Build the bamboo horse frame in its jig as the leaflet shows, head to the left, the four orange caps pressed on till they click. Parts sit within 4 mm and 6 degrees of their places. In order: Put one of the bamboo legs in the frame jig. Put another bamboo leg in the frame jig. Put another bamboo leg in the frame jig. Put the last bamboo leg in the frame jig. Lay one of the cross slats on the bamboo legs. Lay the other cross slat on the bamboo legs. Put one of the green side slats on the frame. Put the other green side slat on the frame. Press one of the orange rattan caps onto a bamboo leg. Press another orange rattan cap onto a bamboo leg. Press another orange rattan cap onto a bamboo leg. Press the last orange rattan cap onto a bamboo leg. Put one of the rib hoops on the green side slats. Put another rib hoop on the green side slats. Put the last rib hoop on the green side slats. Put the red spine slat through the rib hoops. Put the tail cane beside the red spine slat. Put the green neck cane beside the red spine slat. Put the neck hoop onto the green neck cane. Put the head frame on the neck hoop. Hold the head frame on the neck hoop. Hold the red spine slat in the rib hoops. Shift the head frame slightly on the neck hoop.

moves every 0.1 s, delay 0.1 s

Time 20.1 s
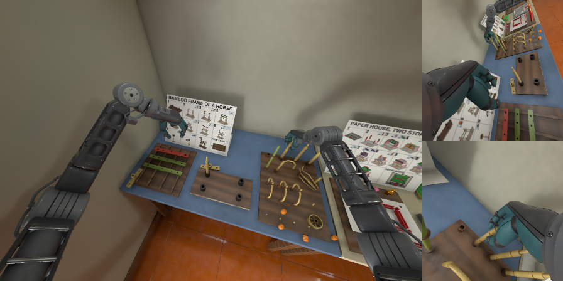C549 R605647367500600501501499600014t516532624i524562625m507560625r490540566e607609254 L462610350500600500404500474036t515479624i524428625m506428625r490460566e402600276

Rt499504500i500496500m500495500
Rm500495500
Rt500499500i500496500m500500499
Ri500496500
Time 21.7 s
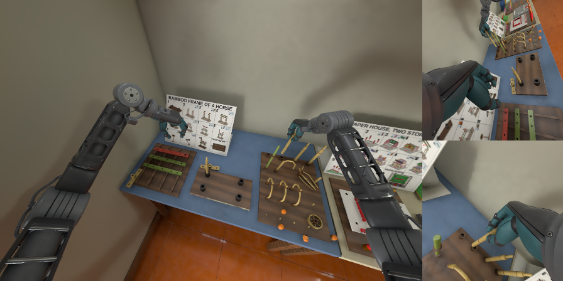C549 R598627366500600501501499600006t515534624i524554625m506557626r490541562e609603255 L462610350500600500404500474036t515479624i524428625m506428625r490460566e401600276

R444494489
R443498489
R443499489
R443499488e486505508
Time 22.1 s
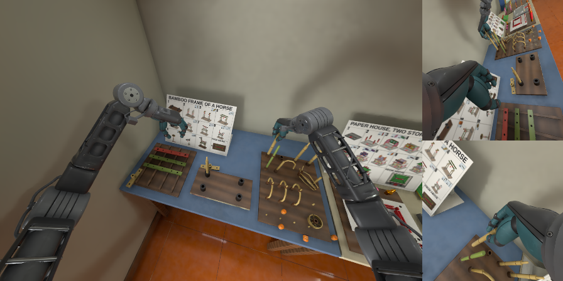C549 R573624361500600501501499600006t515534624i524554625m506557626r490541562e604607257 L462610350500600500404500474036t515479624i524428625m506428625r490460566e402600276

R444500486
R445499484
R445499482
R445498480
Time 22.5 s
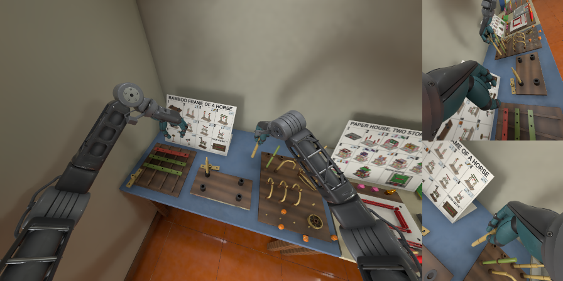C549 R553624356499600501501499600006t515534624i524554625m506557626r490541562e599608259 L462610350500600500404500474036t515479624i524428625m506428625r490460566e402600276

R446498478
R448499476
R449499474
R449499472e479504507
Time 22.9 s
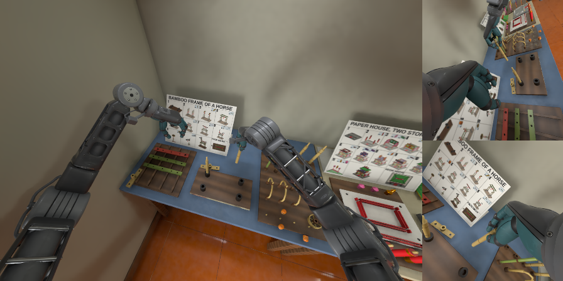C549 R531624347499600500501500600006t515534624i524554625m506557626r490541562e591611262 L462610350500600500404500474036t515479624i524428625m506428625r490460566e402600276

R450498470e478503507
R451498469e476503507
R452499469e474503507
R451499469e479493510
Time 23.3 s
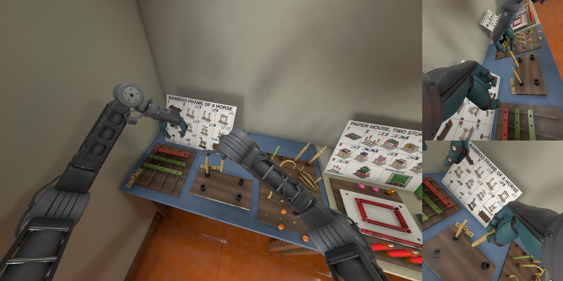C549 R511623335500600500500500600006t515534624i524554625m506557626r490541562e582613265 L462610350500600500404500474036t515479624i524428625m506428625r490460566e402600276

R454503470e486482513
R459511473e491478513
R470520479e492490507
R483525488e495503500
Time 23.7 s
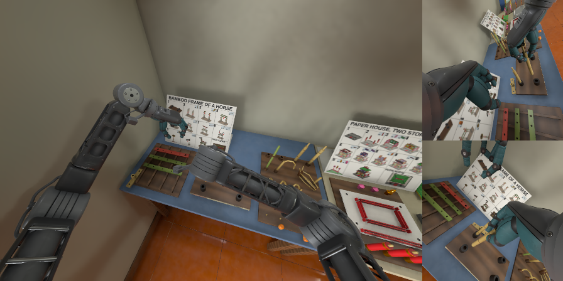C549 R492627322500600500501500600006t515534624i524554625m506557626r490541562e574607270 L462610351500600500404500474036t515479624i524428625m506428625r490460566e402600276

R493524495
R499517499t499503499m500497498r500500499
R500509500
R500504501
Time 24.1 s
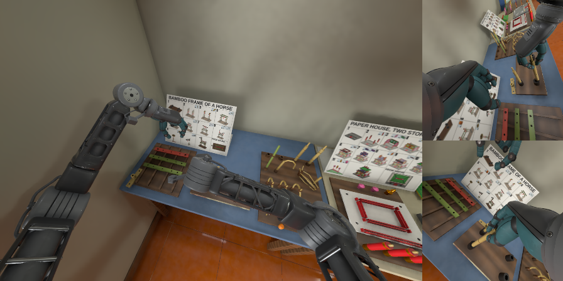C549 R490634321500600500501500600006t515534624i524554625m506557625r490541561e574610269 L462610350500600500404500474036t515479624i524428625m506428625r490460566e402600276

hold
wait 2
R500501501
R500503502
R499504502
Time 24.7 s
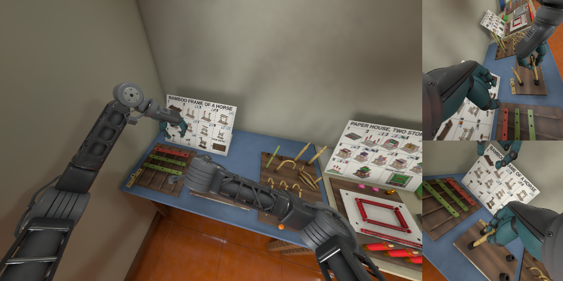C549 R490635321499600500500500600006t514534624i524553625m506557625r490541561e574610268 L462610350500600500404500474036t515479624i524428625m506428625r490460566e402600276

R499504501
R499504501
R500504500
R500504500
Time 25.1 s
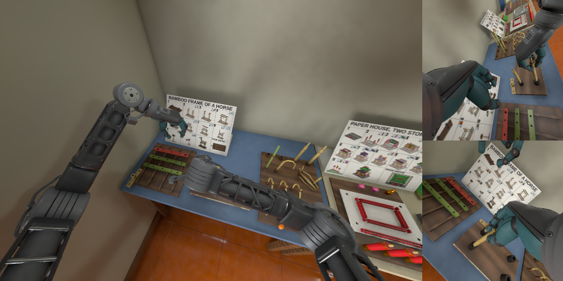C549 R490637322499600500501500600006t514534624i524553625m506557625r490541561e574611268 L462610350500600500404500474036t515479624i524428625m506428625r490460566e402600276

R500504500
R500504500
R500504500
R500505500
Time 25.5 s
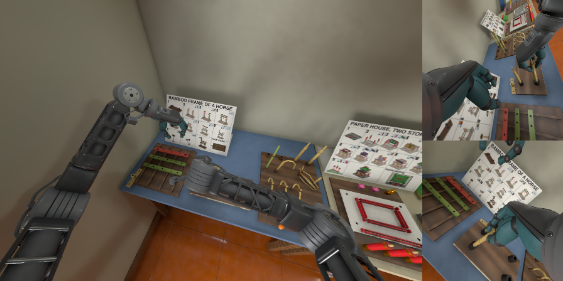C549 R490639322499600500500500600006t514534624i524553625m506557625r490541561e574612268 L462610350500600500404500474036t515479624i524428625m506428625r490460566e402600276

R500505499
R500506499
R500506499
R500506500
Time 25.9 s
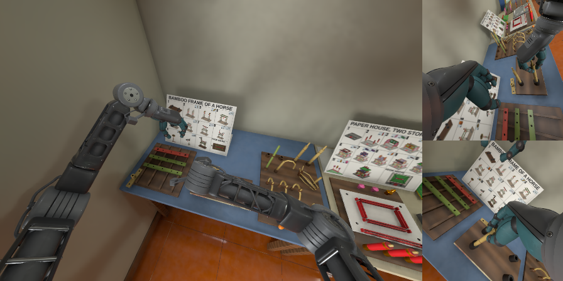C549 R490641322499600500500500600006t514534624i524553625m506557625r490541561e574613267 L462610350500600500404500474036t515479624i524428625m506428625r490460566e402600276

R500505500
R500505500
R500505500
R500506500
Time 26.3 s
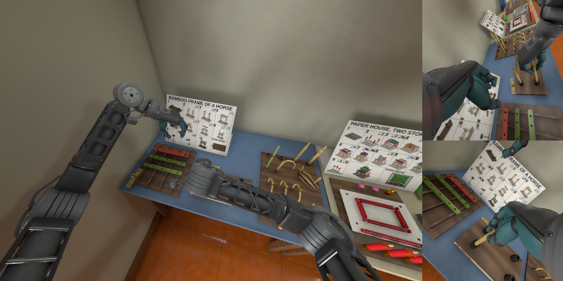C549 R490643322500600500500500600006t514534624i524553625m506557625r490541561e574613267 L462610350500600500404500474036t515479624i524428625m506428625r490460566e402600276

R500506500
R500506500
R500505500
R500505500
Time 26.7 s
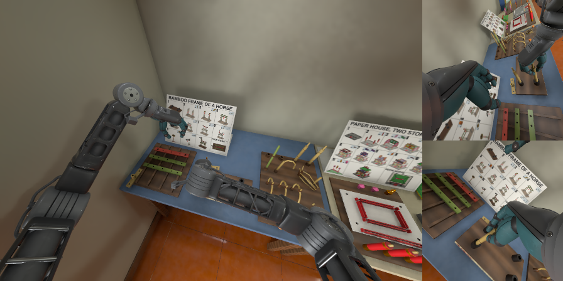C549 R490645322499600500500500600006t514534624i524553625m506557625r490541561e574614266 L462610350500600500404500474036t515479624i524428625m506428625r490460566e402600276

hold
R500502500
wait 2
Rt500502500m500499500
Rt500501500i500499500m500500501
R500500500t500498500i500502500m500502500
Rt500496500i500505500m500504500
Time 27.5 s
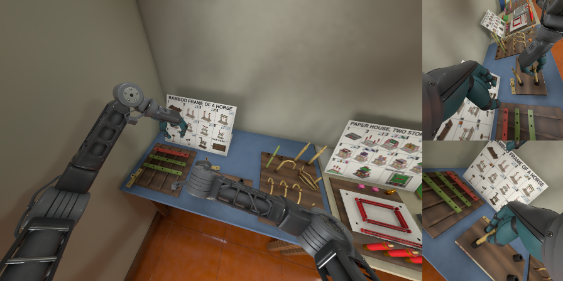C549 R490646322500600500500500600007t514533625i524553625m506557625r490541561e574615266 L462610350500600500404500474036t515479624i524428625m506428625r490460566e402600276

Rt500491500i501512501m500510500r500500501
Rt501493500i500512501m500509500r500499503
Rt501497500r500499504
Rm500502500r500499504
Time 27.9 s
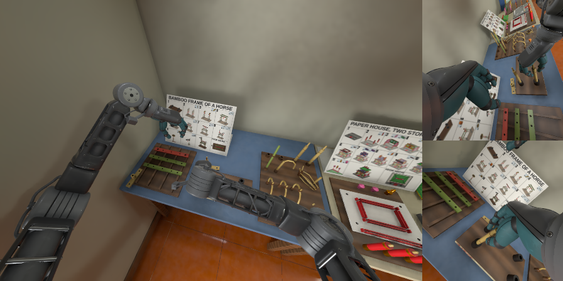C549 R490646322500600500500500600023t514526625i525563625m506565625r490541562e574615266 L462610350500600500404500474036t515479624i524428625m506428625r490460566e402600276

hold
hold
R500495500
R500487499
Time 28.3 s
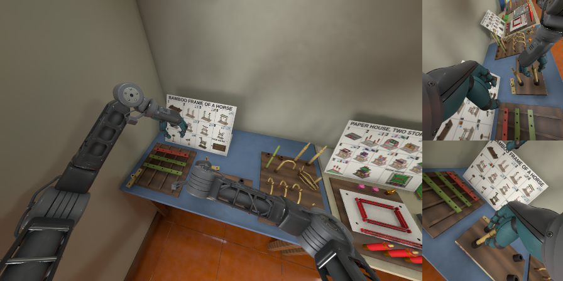C549 R490646322500600500500500600026t515526625i524567626m506567625r490540566e574615266 L462610350500600500404500474036t515479624i524428625m506428625r490460566e402600276

R500473500e500487507
R501459500
R505448502e501476512
R514447504e510467513
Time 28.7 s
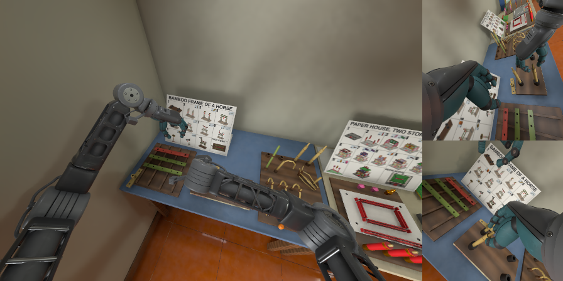C549 R490634322499600500500500600026t515526625i524567626m506567625r490540566e574611268 L462610351500600500404500474036t515479624i524428625m506428625r490460566e402600276

R528456509e522469508
R544471514e534479499
R553487516
R557495517
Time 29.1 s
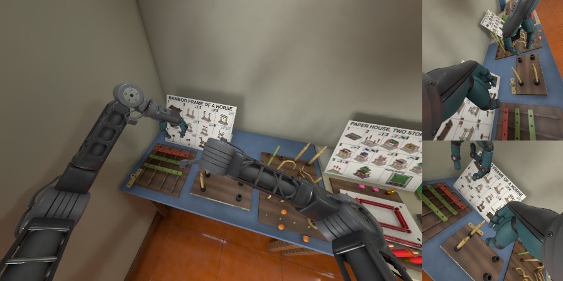C549 R503618326499600500500500600026t515526625i524567626m506567625r490540566e582600271 L462610350500600500404500474036t515479624i524428625m506428625r490460566e402600276

R558500518
R558500518
R558500518
R558500518
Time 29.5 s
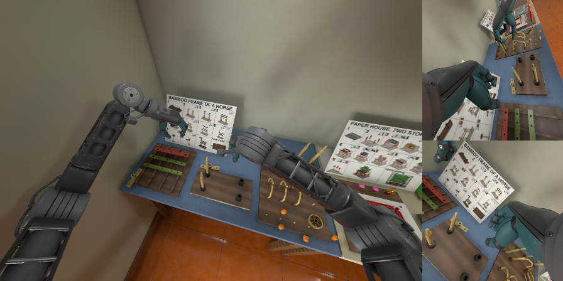C549 R526617333499600500500500600026t515526625i524567626m506567625r490540566e598600264 L462610350500600500404500474036t515479624i524428625m506428625r490460566e402600276

R558501518
R558500518
R558501518
R557500518
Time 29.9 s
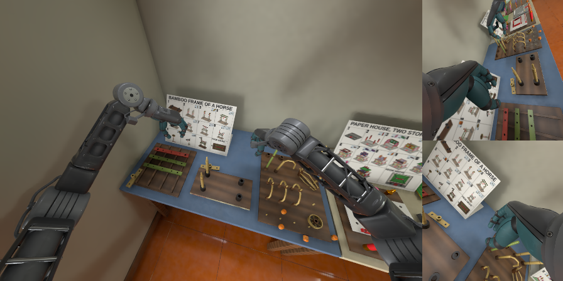C549 R550617340499600500500500600026t515526625i524567626m506567625r490540566e610599256 L462610350500600500404500474036t515479624i524428625m506428625r490460566e402600276

R557500518
R558500518
R558500518
R558500517
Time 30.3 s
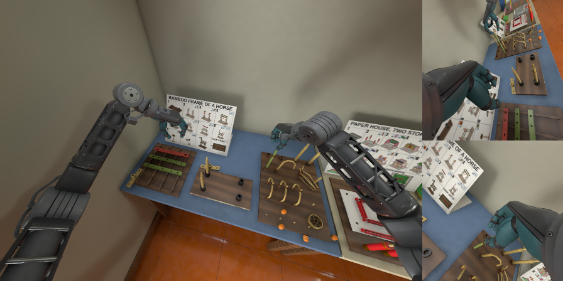C549 R576617348499600500500500600026t515526625i524567626m506567625r490540566e619596248 L462610350500600500404500474036t515479624i524428625m506428625r490460566e402600276

R557500517
R557500518
R558500518
R558500518
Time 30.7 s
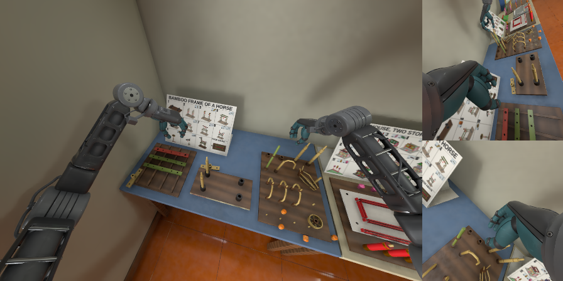C549 R597617354499600500501500600026t515526625i524567626m506567625r490540566e621595247 L462610350500600500404500474036t515479624i524428625m506428625r490460566e402600276

R555505517e498492506
R550514516e496494508
R539523512
R523529507500500500500
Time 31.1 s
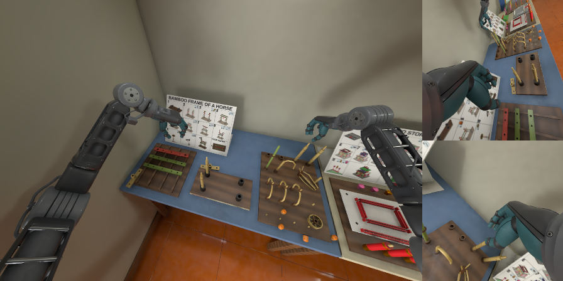C549 R618620361499600501501499600026t515526625i524567626m506567625r490540566e620592249 L462610351500600500404500474036t515479624i524428625m506428625r490460566e401600276

R510527503
R503519501
R501510501
R500505500
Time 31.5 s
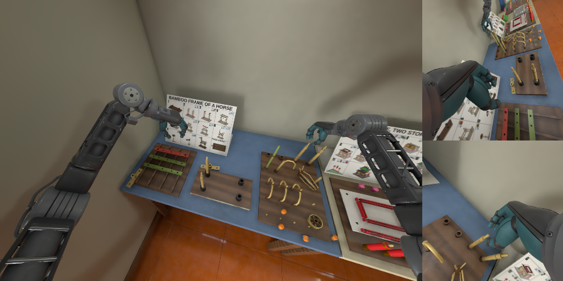C549 R623629362499600501501499600026t515526625i524567626m506567625r490540566e618595250 L462610350500600500404500474036t515479624i524428625m506428625r490460566e402600276

R500502500
hold
hold
hold
R500506500
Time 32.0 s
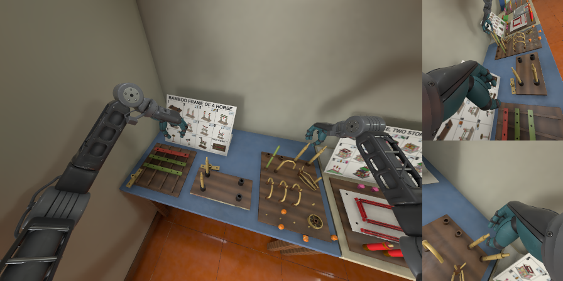C549 R623630362499600501501499600026t515526625i524567626m506567625r490540566e618595250 L462610350500600500404500474036t515479624i524428625m506428625r490460566e402600276

R500514500
R500522499
R500525499
R500526500500501499500
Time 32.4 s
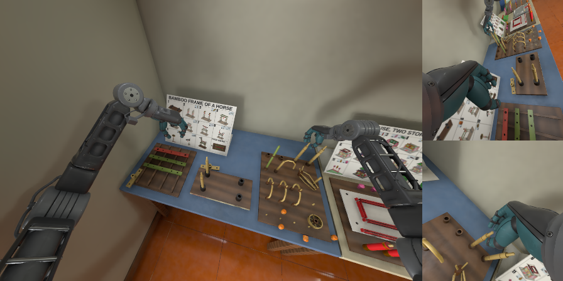C549 R623636362499600501501499600026t515526625i524567626m506567625r490540566e618597249 L462610350500600500404500474036t515479624i524428625m506428625r490460566e402600276

R500524500
R500520500500500500500
R500515500
R500508500
